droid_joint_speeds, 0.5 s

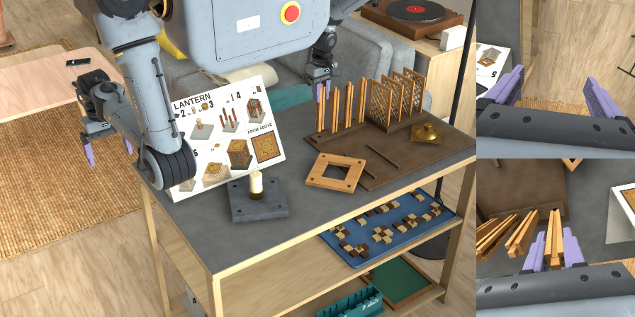R joints 36 65 -76 82 -50 -15 98, 359 -473 1007, 1 0 -100, -1 100 0, 25. L joints -27 -2 6 127 4 -100 -10, 274 280 1109, 0 0 -100, 0 100 0, 94. Torso joints 761. Base. Camera -991 533 1966, 72 -36 -59, -48 -87 -5

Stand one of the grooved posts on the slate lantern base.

[0.01, 0.02, 0.01, 0.04, -0.03, -0.01, 0.02, 1.00, 0.00, 0.00, 0.00, 0.00, 0.00, 0.00, 0.00, 0.00, 0.000, 0.000, 0.000, 0.000]
